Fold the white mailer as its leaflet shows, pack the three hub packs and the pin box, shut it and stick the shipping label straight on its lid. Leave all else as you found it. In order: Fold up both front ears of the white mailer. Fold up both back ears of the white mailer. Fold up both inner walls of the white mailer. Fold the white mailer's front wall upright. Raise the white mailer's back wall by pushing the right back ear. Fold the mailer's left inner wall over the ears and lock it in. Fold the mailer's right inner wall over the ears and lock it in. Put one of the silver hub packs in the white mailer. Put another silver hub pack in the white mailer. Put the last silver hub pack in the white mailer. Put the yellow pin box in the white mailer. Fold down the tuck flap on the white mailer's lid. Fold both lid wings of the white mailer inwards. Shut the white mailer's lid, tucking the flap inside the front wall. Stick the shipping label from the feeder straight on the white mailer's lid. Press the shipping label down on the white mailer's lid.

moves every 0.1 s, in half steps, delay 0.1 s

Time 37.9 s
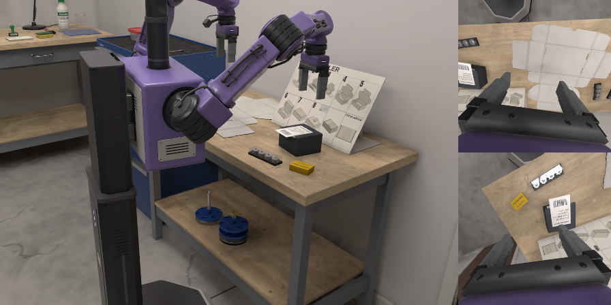C524 R573609616500600500460500592094e536551540 L503600699500600500460500592094e458530630

hold
R500496500 L500496500
R500484500e500484500 L500484500e500484500
R500466500e500466500 L500466500e500466500
R500448500e500450500 L500448500e500450500
R500434498e498444500 L498434498e498444500
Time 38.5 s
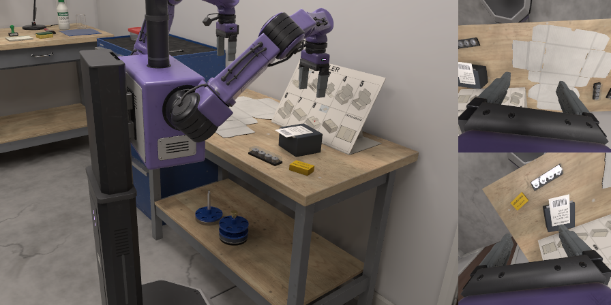C524 R573607616500600500460500592094e536549540 L503597699500600500460500592094e457528630

R500434498e498444500 L500434498e496444500
R500440500e498444500 L500440500e498446500
R500446500e500446500 L500446500e500446500
R500448500e500446500 L500448500e502446500
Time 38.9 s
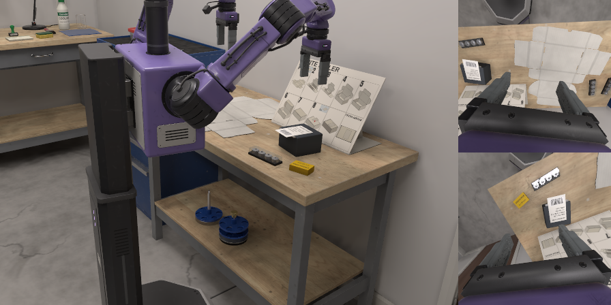C524 R573597615500600500460500592094e536540540 L503588699500600500460500592094e457519630

R500448500e500446500 L500448500e500446500
R498448500e500446500 L500448500e500446500
R500456500e502448500 L500456500e502448500
R500470500e504460498 L500470500e504458500
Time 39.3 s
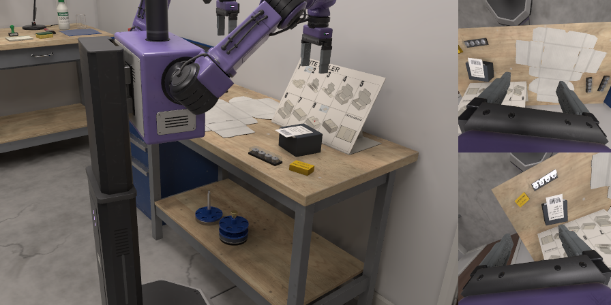C524 R573587616500600500460500592094e536530540 L503578699500600500460500592094e457510630

R500486500
L500496500
hold
hold
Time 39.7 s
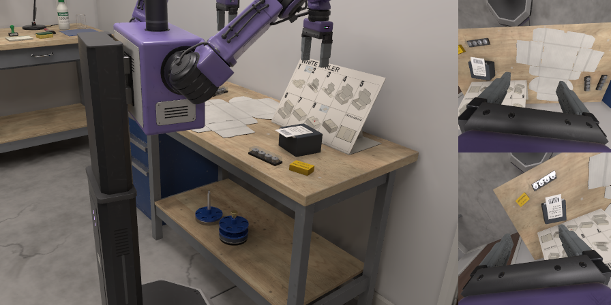C524 R573584616500600500460500592094e536525540 L503574699500600500460500592094e458504630

hold
hold
hold
L498506500500498502500
L494524501500494504500e497498512
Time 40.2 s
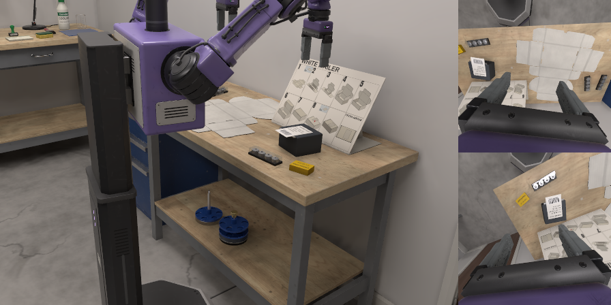C524 R573583616500600500460500592094e536525540 L503574699500600500460500592094e458504630

L488552503503488510500e492496525
L484582501503484514500e486494540
L482606498507482515500e485494552
L485624487511484515500e480496562
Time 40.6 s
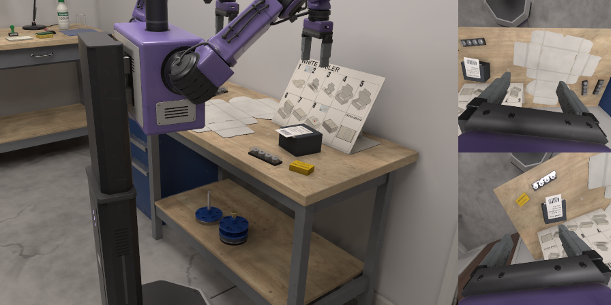C524 R573583616500600500460500592094e536525540 L501581700495600501455497589094e457504633

L494630476515490509500e474498569
L506628459516498501500e473502575
L523618444515506489500e471504575
L537602426510512479500e469506573
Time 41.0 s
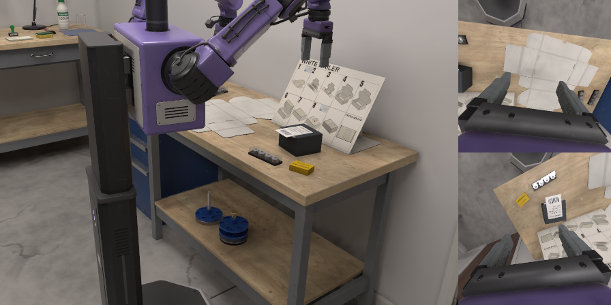C524 R573583616500600500460500592094e536526540 L500603697488599507449488585094e453504645

L550584411505516469500e468510569
L553562405499518466500e470512563
L552542407495518466500e473512553
L541524420491514471500e478510540
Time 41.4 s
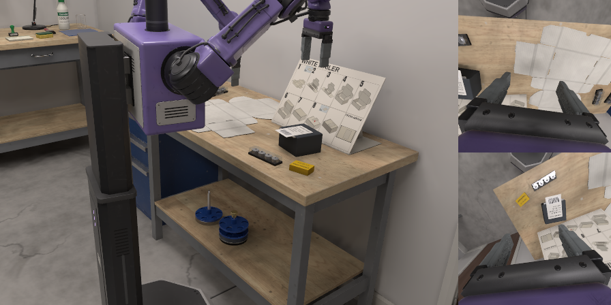C524 R573583616500600500460500592094e536525540 L506618685500599513453489588094e449505656

L527512443492510479500e484506528
L513504469e489504515
Le495502509
hold
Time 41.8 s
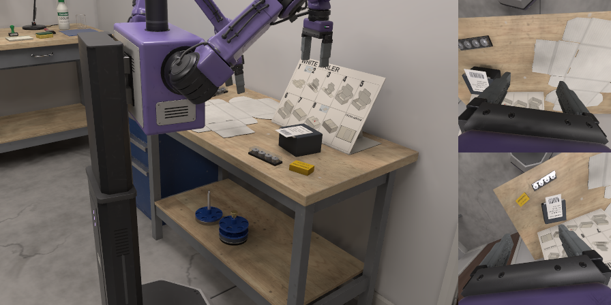C524 R573583616500600500460500592094e536525540 L512622672517598508459500591094e446506661

hold
L500500500
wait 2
R502500500500502498500
R504498500500504496500
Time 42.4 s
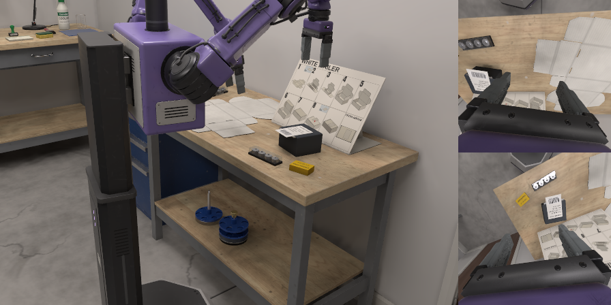C524 R573583616500600500460500592094e536525540 L512622672517598507460500592094e446506662

R508498501501508490500
R512496501503512486500e501498492
R514494503504516482500e503500488
R519490506506520477500e505500486
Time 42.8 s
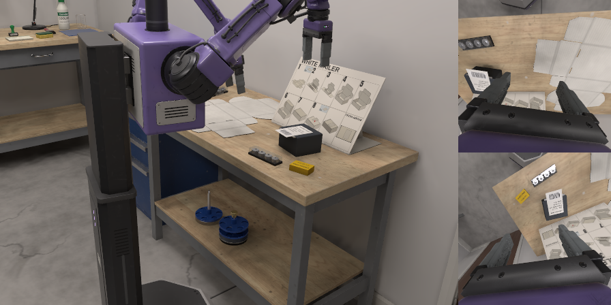C524 R574583616505600500464502593094e536525540 L512622672517598507460500592094e446506662

R521486510507522471500e501496486
R525480514513526467500e501494484
R526474518519528464500e500494480
R526464524525530462500e500494478
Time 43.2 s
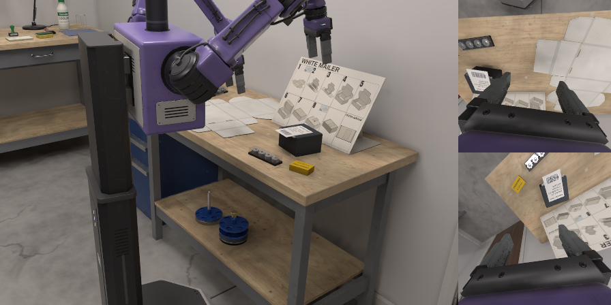C524 R578581618523597504478502598094e536524537 L513622672517598507460500592094e446506662

R527454530532530457500e500494476
R528442538540528454500e500494474
R526430546550526451500e499494472
R525416552558520450500e499492470
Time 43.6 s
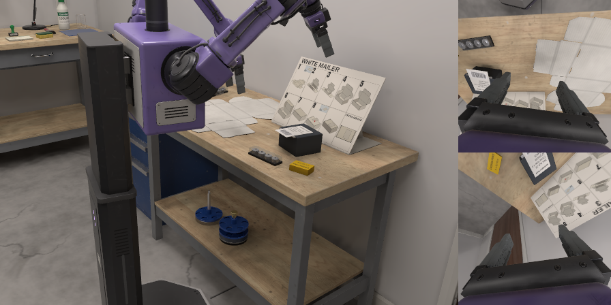C524 R583573623548587515494486599094e536524534 L512622672517598507460500592094e446507662

R518404559566512450500e497492468
R510392563572502449500
R496388567574490451500
R480392570574476455500e495492466
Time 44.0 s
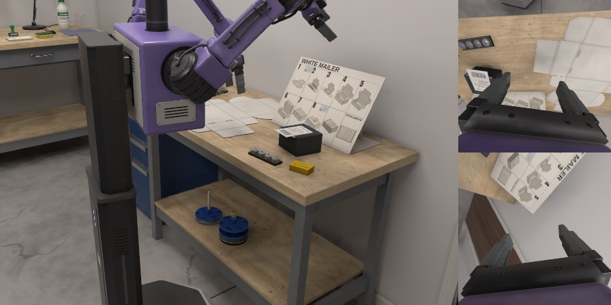C524 R586559631569563535493457590094e536522529 L512622672517598507460500592094e446507662

R461412572569462459500e493490469
R442440568557450469500e491490471
R423478561542440478500e491492473
R410520549525432490500e494494474
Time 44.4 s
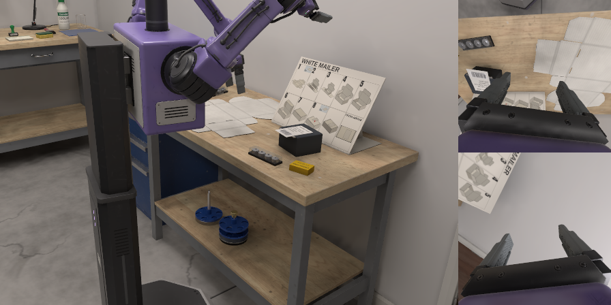C524 R579542645568521570462428559094e534521524 L512622672517598507460500592094e446506662

R399562534506428501500e494494476
R390600510487428511500e494494476
R392632486470434519500e492496477
R400658457454442524500e492496477
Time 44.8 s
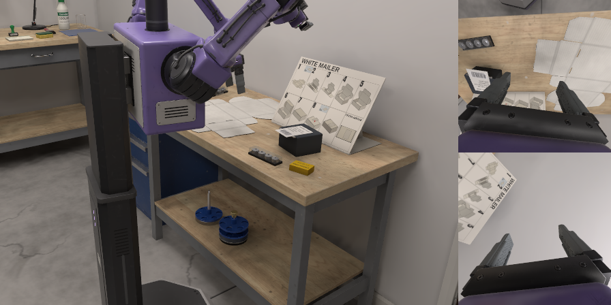C524 R562552650534518592443426536094e533519520 L512622672517598507460500592094e446506662

R413674430440454528500e492496479
R431680402430466527500e492494479
R451680380424478523500e492494481
R469668362421488517500e492496483
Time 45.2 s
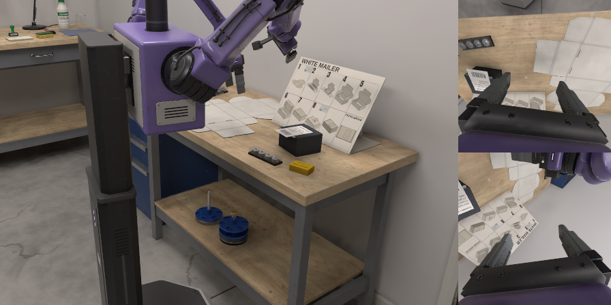C524 R547580638505551586444431545094e532519516 L512622672517598507460500592094e446507662

R486654353423498513500e491496485
R502634347424506507500e491496485
R514616348428512501500e493496487
R522594353433516494500e493496489
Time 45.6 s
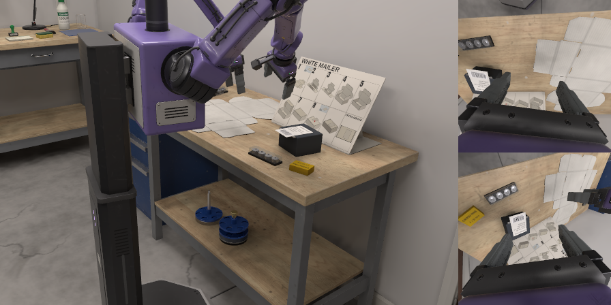C524 R545606614499582557447451570094e530518512 L512622672517598507460500592094e446507662

R530574365441518489500e493496491
R533556378449518487500e493496493
R532544393457518486500e495496494
R530532409464516485500e496496496
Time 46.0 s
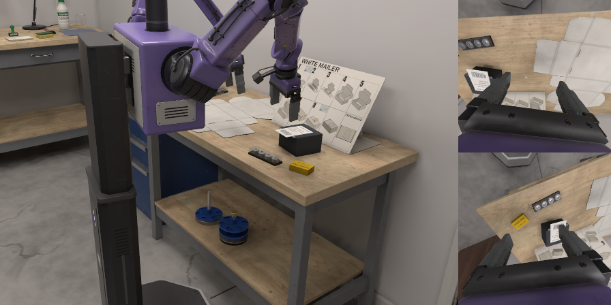C524 R549618592508596526453480586094e529518510 L512622672517598507460500592094e446507662

R525522427471512487500e496496498
R521514446479510490500e496498498
R515508464485506493500e498498500
Re498498500
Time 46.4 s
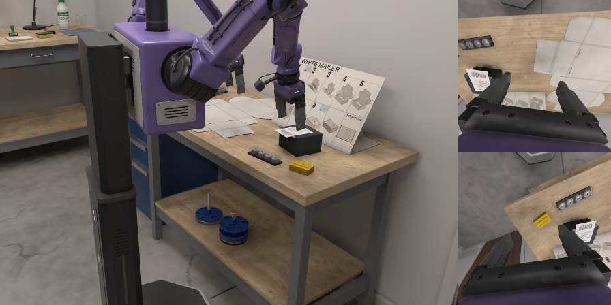C524 R553622581516598511458496591094e529517509 L512622672517598507460500592094e446507662

hold
R500500498
hold
hold
hold
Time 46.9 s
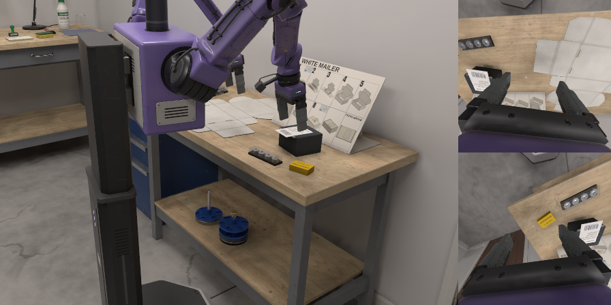C524 R554622578517598508459500591094e529517509 L512622672517598507460500592094e446507662

B500500498
B500500492
B500500483
B500500475
R502500496 L502500498 B500500468
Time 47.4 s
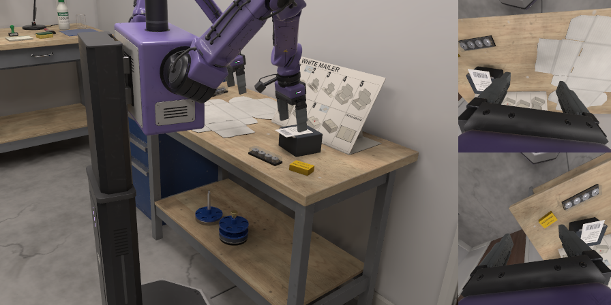C524 R554622576517598507461500592094e527517507 L514622671518598507462500592094e448507662

B500500461
L502500498 B500500453
B500500446
B500500440
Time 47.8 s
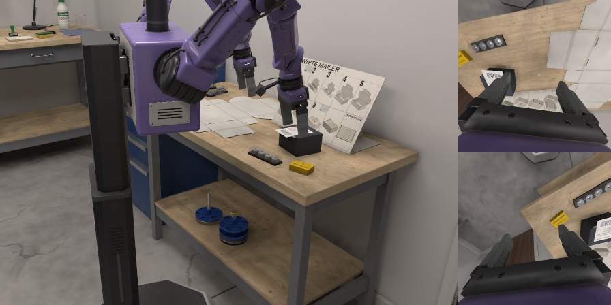C524 R554622566518598506470500595094e520517498 L523622664518598505470500595094e458507661

R500500498500502500500 B500500435
B500500430
B500500425
B501500421
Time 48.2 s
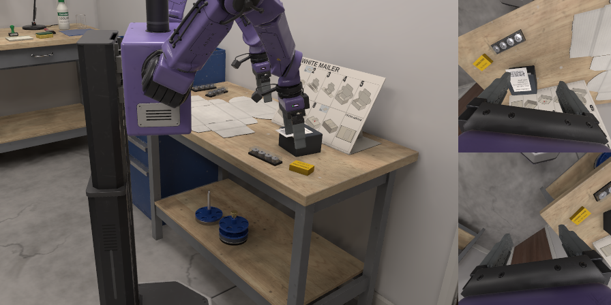C524 R550622543519598502490500600094e505517485 L540622646519598502490500599094e474507657

L500498498 B501500418
B500500416
B500500413
B500500412
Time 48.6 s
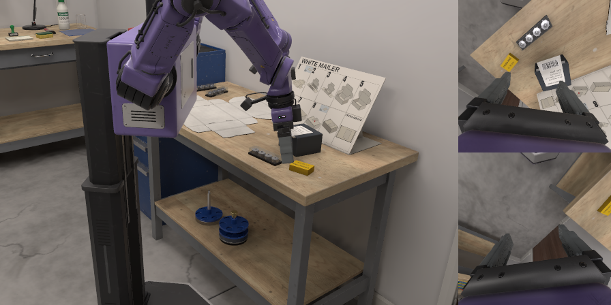C524 R541622519519598498514500599094e483517474 L555622621519598497513500599094e493507647

L500500500 B500500411
R498500500 B500500412
B500500413
B500500415
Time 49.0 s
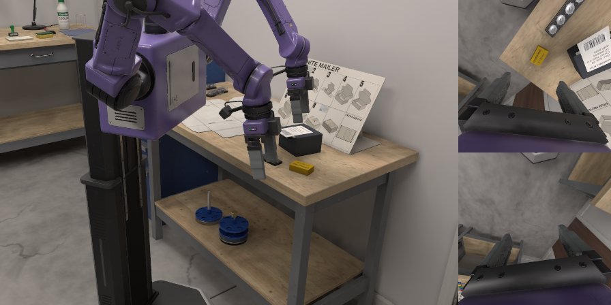C524 R525622496517598493538500592094e457517467 L564622591517598493538500593094e510507632

B500500417
B501500420
B501500424
B500500428
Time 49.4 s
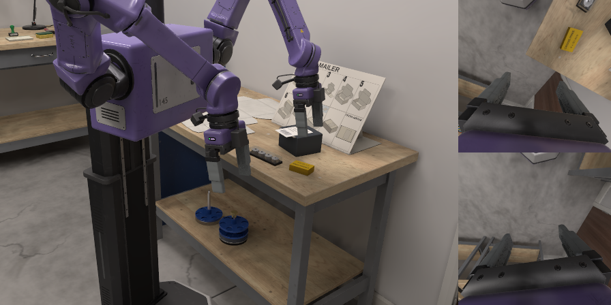C524 R504622479515598489559500581094e432517466 L565622562515598489559500581094e523507614

B500500434
B500500439
B500500446
R502500500 L500500502 B500500452
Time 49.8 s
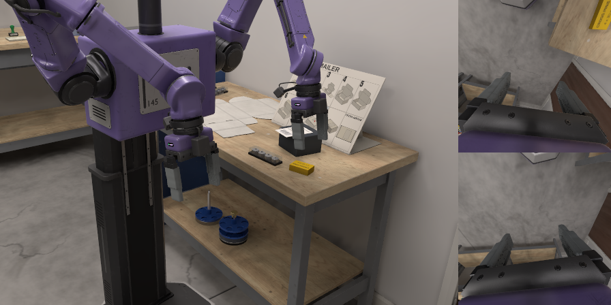C524 R485622469513598486574500567094e412517471 L561622538513598486573500568094e530507598

B500500459
B500500466
L500500502 B500500474
B500500482
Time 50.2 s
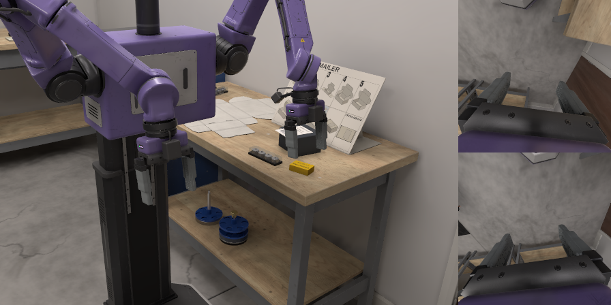C524 R472622465511598485582500558094e399517475 L556622524511598485581500558094e532507587

R502500502 L502500504 B500500490
B498500497
B493500500
B484500501
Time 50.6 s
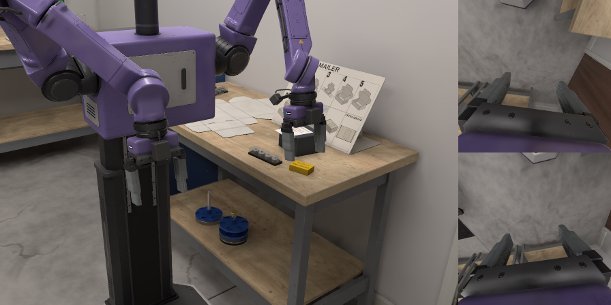C524 R469622464511598484584500555094e396517477 L554622521510598484583500555094e533507584

B474500501
L494496505 B464500501
B456500501
B449500500
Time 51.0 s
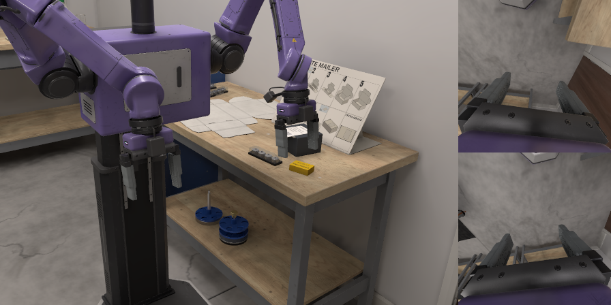C524 R464622472510598485584500555094e391517485 L549622528510598484583500556094e527507593

B443500500
B437500500
B432500501
B429500501
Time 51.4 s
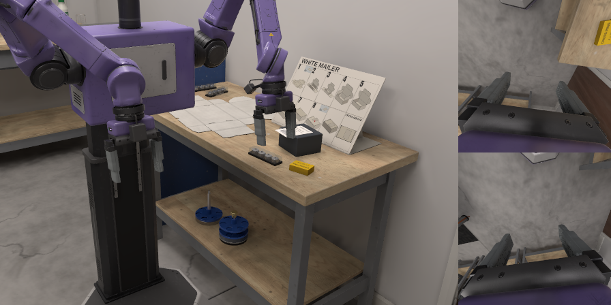C524 R451622491510598485583500555094e378517504 L536622548510598484583500556094e515507612

B427500501
B427500501
R500500500500498500500 B427500500
B429500500
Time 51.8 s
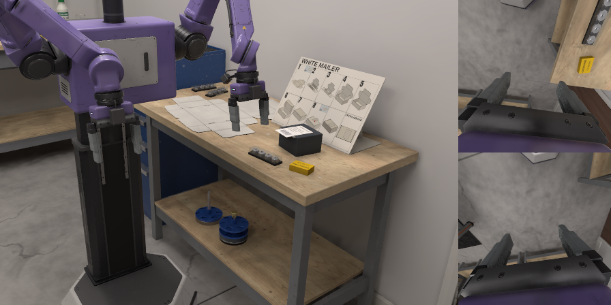C524 R436622513511598484583500555094e362517529 L522622570510598484583500556094e498507637

B432500500
B437500501
R502500498 B443500501
B450500500
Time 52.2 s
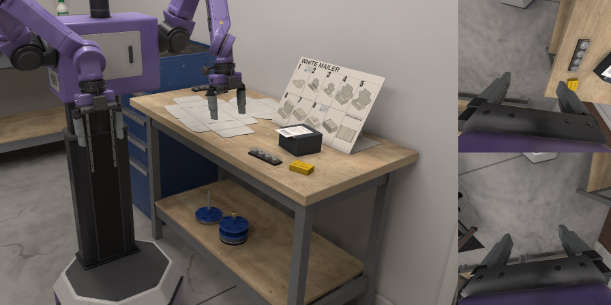C524 R418622540511598484583500556094e346517552 L504622597511598484583500556094e482507660

B457500500
B465500500
B474500500
B484500500
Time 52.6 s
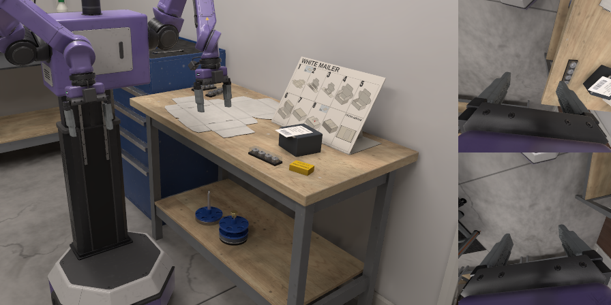C524 R408622555511598484583500556094e336517568 L493622613511598484583500556094e472507676

hold
B499500504
B500500510
B500500518
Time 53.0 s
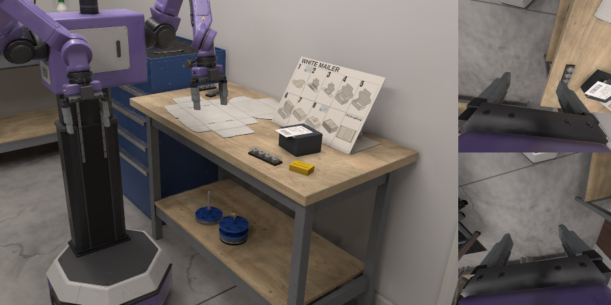C524 R406622559511598484583500556094e334517571 L491622616511598484583500556094e469507680

B500500526
R500498504 L499498506 B500500534
B500500541
B501500547
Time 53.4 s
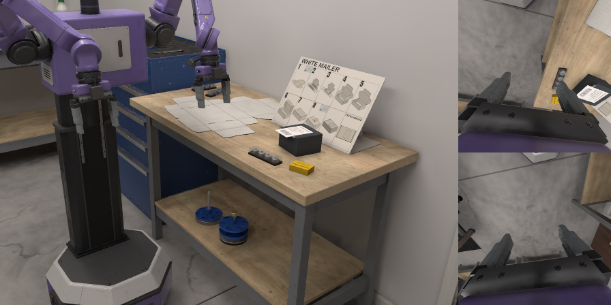C524 R414622561512598485579500562094e340517568 L494622624512598485579500562094e468507686

R502500500 L502500500 B501500554
B500500560
B500500565
B500500570
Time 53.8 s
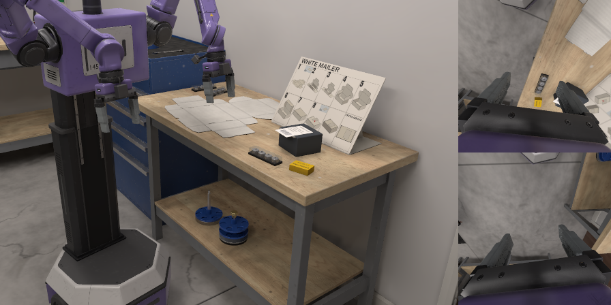C524 R430622566514598487568500573094e356517563 L500622641514598487569500573094e464507699

R500500502 L500500502 B500500575
B500500579
B501500582
B501500584
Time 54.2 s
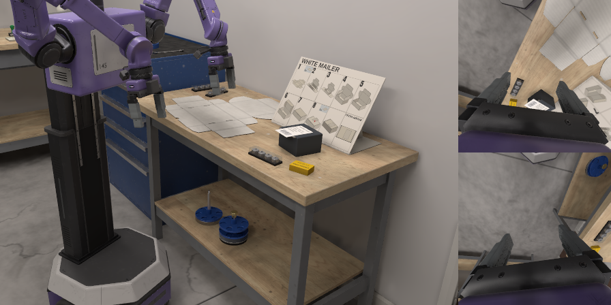C524 R447622577516598490554500584094e378517560 L502622664516598490554500584094e456507716

B500500586
B500500588
B500500589
B500500588
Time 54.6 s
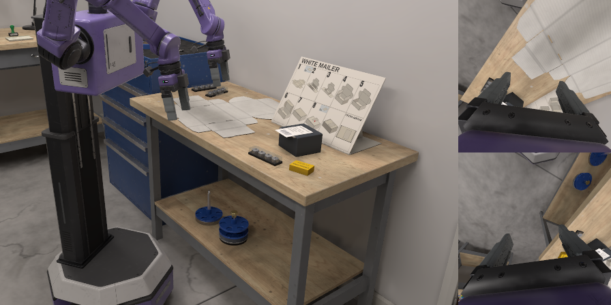C524 R469622599518598495529500596094e404517563 L499622697518598494529500596094e441507733

B500500587
R500500500 B500500586
L498500500 B500500584
B500500581
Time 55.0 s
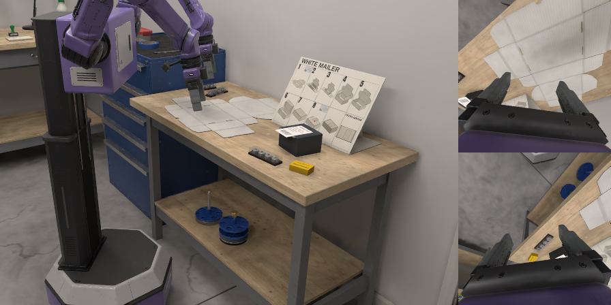C524 R483622623519598499504500600094e429517572 L487622726519598499504500600094e423507746

B501500578
B501500574
B500500569
B500500563
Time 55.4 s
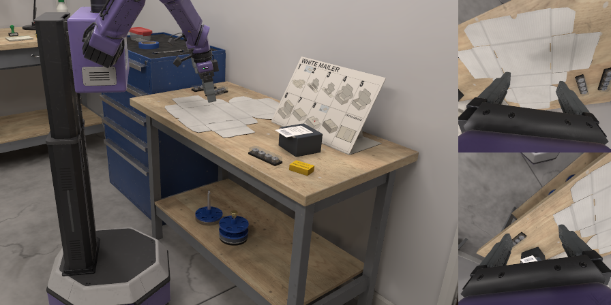C524 R489622645519598503484500599094e450517586 L473622746519598503484500599094e404507753

L500498498 B500500558
B500500552
R500500498 B500500545
B500500538
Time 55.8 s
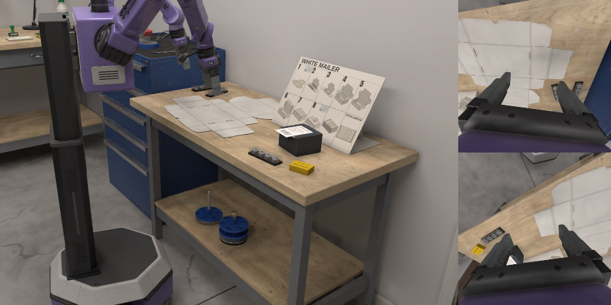C524 R492622666518598507465500594094e462517599 L455622762518598506465500594094e388507756

B500500531
B500500524
L502500498 B500500516
R502500498 B500500508
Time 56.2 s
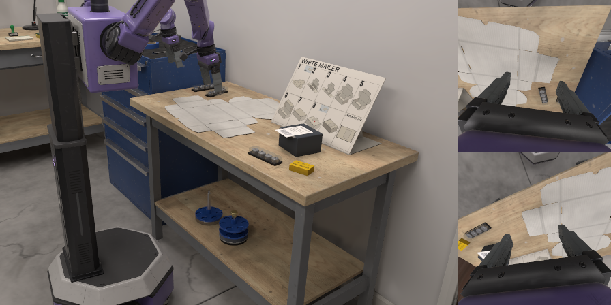C524 R491622676517598508457500590094e468517607 L447622768517598508457500590094e380507756

hold
hold
R500500498
hold
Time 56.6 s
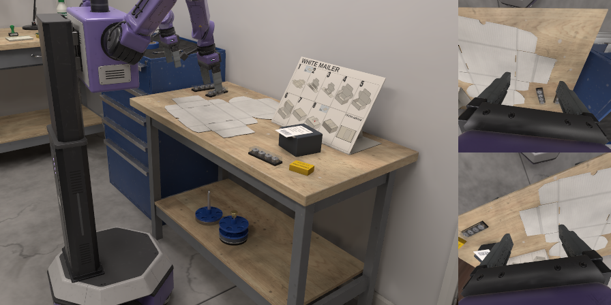C524 R491622678517598509455500589094e469517608 L445622770517598508455500589094e379507756

hold
hold
R496526500496500502460 L496526500500500504460
R492556501493500507460 L492556501499500510460
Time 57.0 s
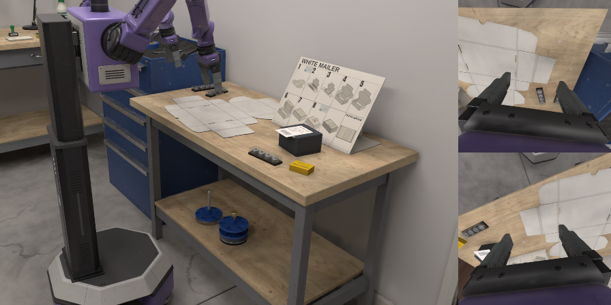C524 R491622678517598509455500589094e469517608 L445622770517598508455500589094e379507756

R488594503487500511460e545530572 L486594503498498516460
R486618505485500515460e554548587 L482618506498498522460
R484628505483500516460e557562593 L480628506498498522460
R484622501485500515484e550566588 L480622504498500522483
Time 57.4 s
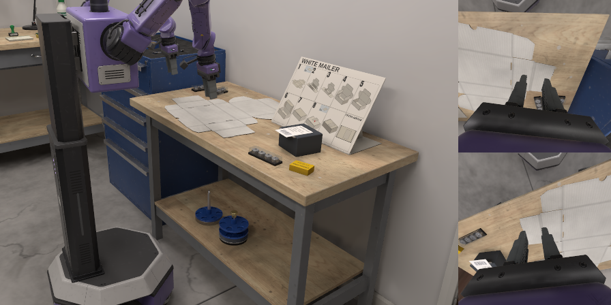C524 R489635678512599503455503589016e475521618 L443635770509599508455497589018e392511758

R486596501487500511500e538558567 L484594501498500516500
R488566499493500507500e526544546 L486566501499500512500
R492536501496500504500 L492534501
L496514500
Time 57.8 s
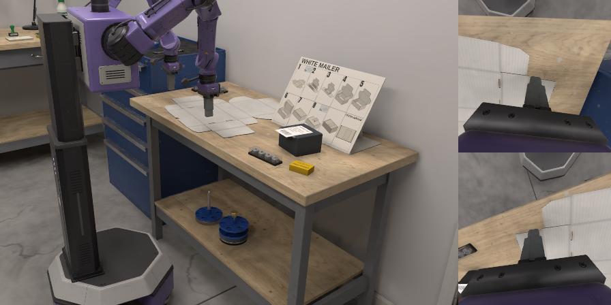C524 R487653679504600494455507589000e482531630 L440653771498600506455493589000e408521761

R500504500500500500500
hold
hold
hold
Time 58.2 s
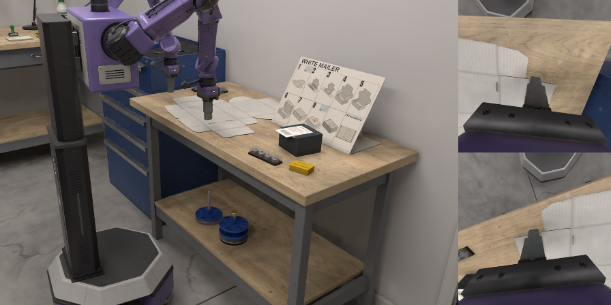C524 R487655679503600494455507589000e483533632 L440655771497600507455493589000e410522761

R498522502 L500524500
R498546502 L500548498498498500500
R498566502 L500568498
R500568504 L502568500
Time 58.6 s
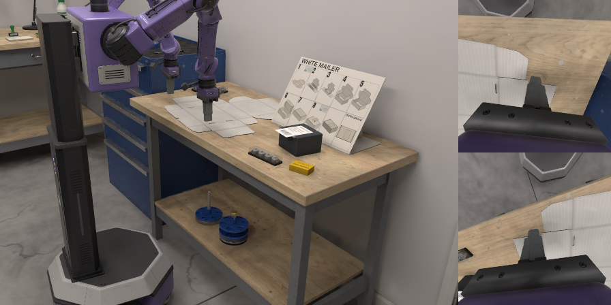C524 R486658679503600494455507589000e484534634 L440658770497600506455493589000e413524761

R500558504e513540531 L500560500
R500546500 L500546500
R500528498 L500528498
hold
